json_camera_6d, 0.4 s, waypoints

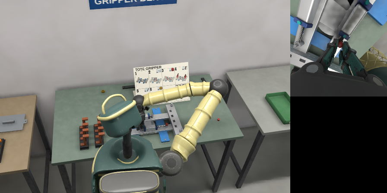R -39 200 1959, 0 73 69, 44 62 -65, 15. Base. Camera 1568, 2 -73 -68
{"arm": {"position": [-0.039, 0.200, 1.959], "rotation": [0.900, -0.296, 0.319, 0.436, 0.620, -0.652], "gripper": 0.015}, "base": [0.000, 0.000, 0.000]}

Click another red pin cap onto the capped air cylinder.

{"arm": {"position": [-0.040, 0.211, 1.969], "rotation": [0.900, -0.295, 0.320, 0.435, 0.620, -0.652], "gripper": 0.008}, "base": [0.000, 0.000, 0.001]}
